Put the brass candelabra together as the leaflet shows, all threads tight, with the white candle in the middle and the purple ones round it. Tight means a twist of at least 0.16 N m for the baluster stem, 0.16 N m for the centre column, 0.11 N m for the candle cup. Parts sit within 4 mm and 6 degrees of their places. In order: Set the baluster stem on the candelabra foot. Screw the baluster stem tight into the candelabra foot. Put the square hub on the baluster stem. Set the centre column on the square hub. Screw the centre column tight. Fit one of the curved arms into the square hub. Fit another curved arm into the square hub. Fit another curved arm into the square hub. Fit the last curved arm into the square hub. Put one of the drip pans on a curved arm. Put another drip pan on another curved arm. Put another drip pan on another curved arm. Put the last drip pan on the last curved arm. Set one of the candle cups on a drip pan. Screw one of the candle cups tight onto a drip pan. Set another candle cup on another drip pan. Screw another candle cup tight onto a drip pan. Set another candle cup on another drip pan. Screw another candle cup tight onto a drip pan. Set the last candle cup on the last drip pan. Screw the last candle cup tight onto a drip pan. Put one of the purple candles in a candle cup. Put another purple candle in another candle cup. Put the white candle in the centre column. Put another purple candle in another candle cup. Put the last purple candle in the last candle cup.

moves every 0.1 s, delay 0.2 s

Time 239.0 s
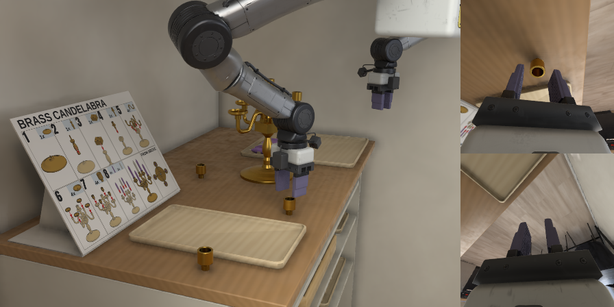C515 R617569652500600500579500561028e687488677 L533601538500600500562500421045e483507494

L500508500
hold
hold
L499500500500499501460
L499500500500499500460
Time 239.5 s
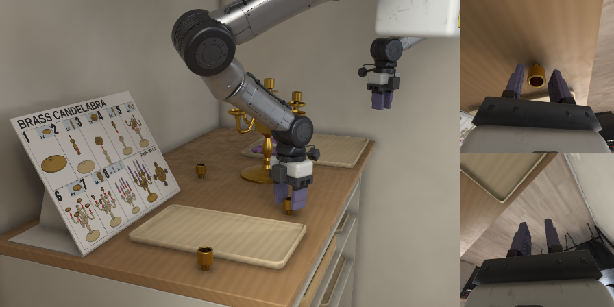C515 R617569652500600500579500561028e687488677 L533607537500600500562500421045e484510495

L500500500500500500460
hold
L501500500500500500460
hold
L500500500
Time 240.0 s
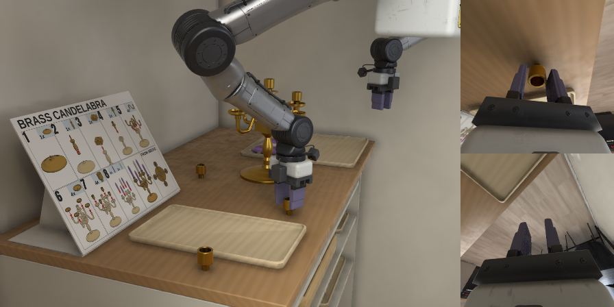C515 R617569652500600500579500561028e687488677 L533607537500600500562500422032e484510495

hold
hold
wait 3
L499483500500498500500
L498466502500493500500
L495456507500480500500
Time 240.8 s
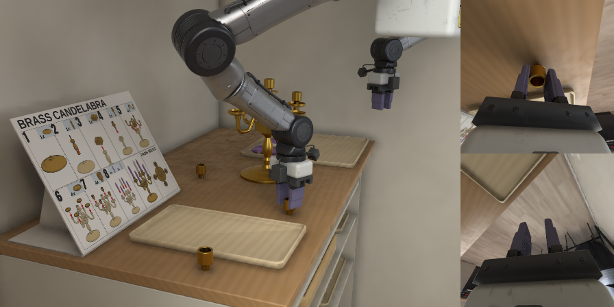C515 R617569652500600500579500561028e687488677 L533607537500600500563500422028e484510495

L492457513500467500500e496481487
L490463519500459500500e497487493
L489470523500457500500e497492499
L489476526500456500500e498498505
L490478529500456500500e498500510
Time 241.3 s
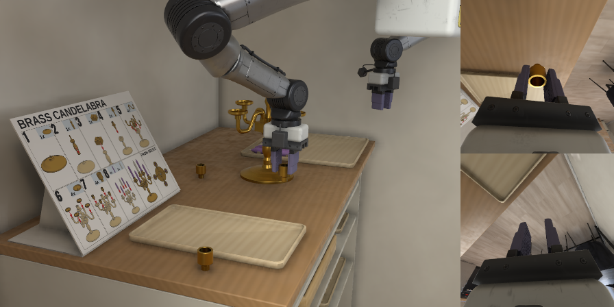C515 R617569652500600500579500561028e687488677 L529586543500600500592500461028e482502488

L492480532500457500500e497503514
L495480533500457500500e498506518
L497480532500456500500e498507519
L500479531501456500500e499507521
L503477531501457500500
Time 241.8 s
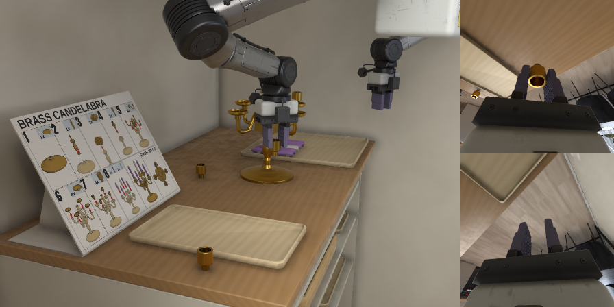C515 R617569652500600500579500561028e687488677 L525575558500600500592500538028e481502494

L506476530500457500500
L508475529500456500500
L510475527500456500500
L513475526500456500500e503509529
L515474525500456500500e504508532
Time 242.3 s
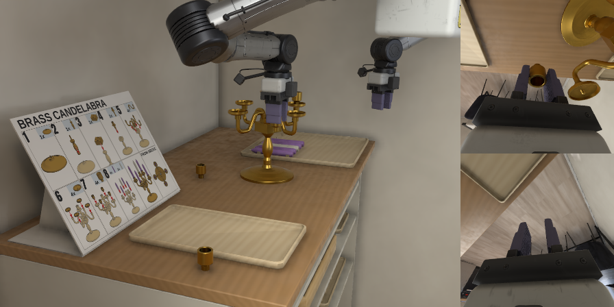C515 R617569652500600500579500561028e687488677 L527563574500600500538500593028e481507506

L518472526500457500500e505508535
L521473526500460500500
L524484525500473500500
L524498521500486500500
L516510512
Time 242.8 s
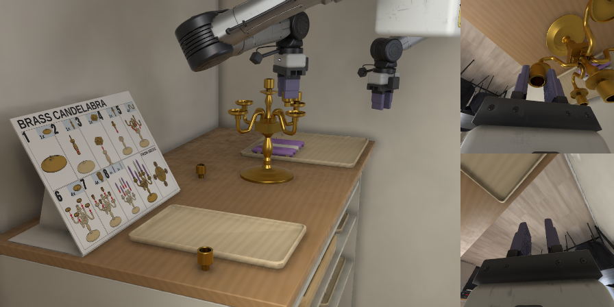C515 R617569652500600500579500561028e687488677 L537549587500600500465500594028e484512523

L506513504
L500509500
hold
hold
L500500500
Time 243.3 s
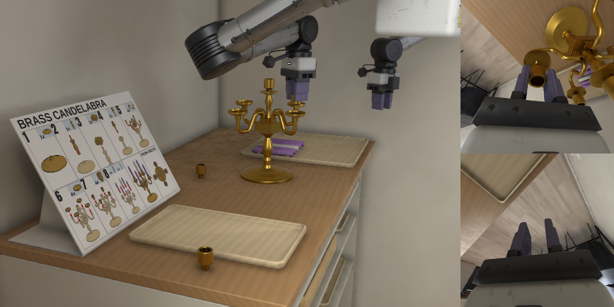C515 R617569652500600500579500561028e687488677 L542553592500600500459500591028e488517531

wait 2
L499502499
L499504498
L499505499
L500504500
L500504500
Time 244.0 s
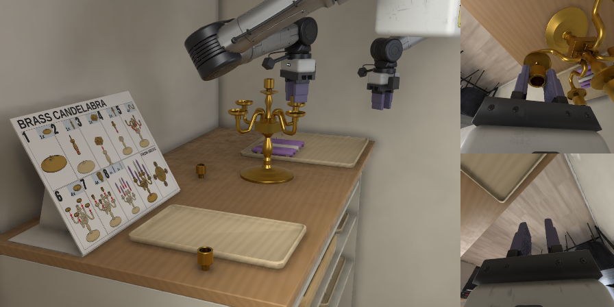C515 R617569652500600500579500561028e687488677 L542554591500600500459500591028e488517530

L500503500
L500502500
hold
hold
hold
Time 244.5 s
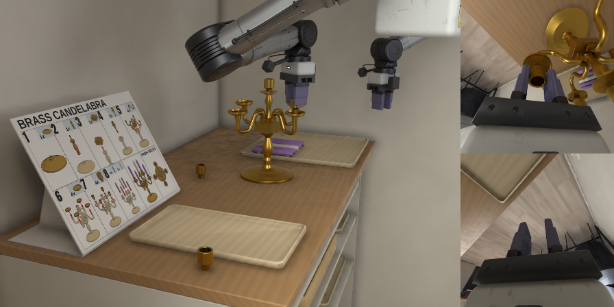C515 R617569652500600500579500561028e687488677 L542556591500600500459500591028e488518530

hold
L500501500
L500502500
hold
L500502500
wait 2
L500502500499524499500
L500502500499548499500e491483506
L499502500499560500500
L499502500499561500500
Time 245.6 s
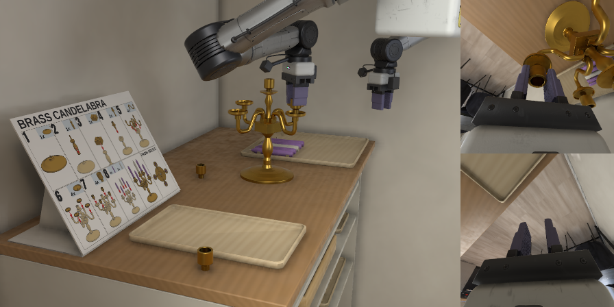C515 R617569652500600500579500561028e687488677 L542556591500600501480499598028e488517530

L499502500499561500500e492481507
L499502501499560500500
L499502501499561500500
L499502501500561500500e494481507
L499502501500561499500
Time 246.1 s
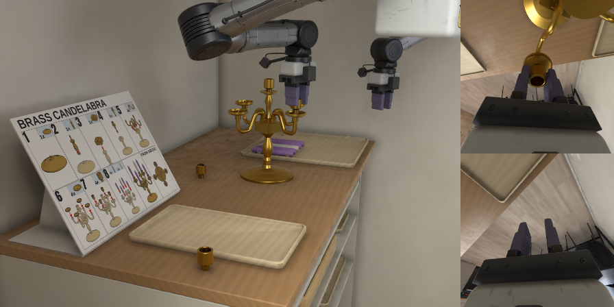C515 R617569652500600500579500561028e687488677 L542556591500600500577500564028e483507534

L499502501500561499500
L500502501500561499500
L500502501500561500500e497482509
L500502501500561499500
L500502501500561499500
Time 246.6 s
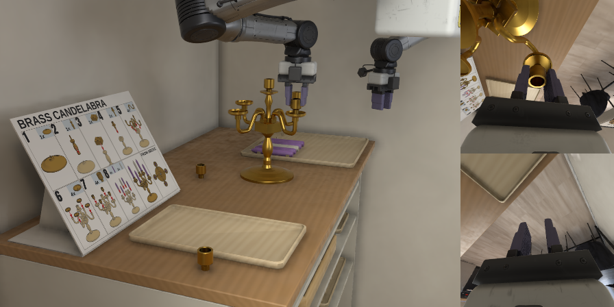C515 R617569652500600500579500561028e687488677 L542556591500600500592500462028e481498538

L500502501500561499500e498481509
L501502501499561499500
L501502501499561499500
L501502500499561499500
L500502500499561499500
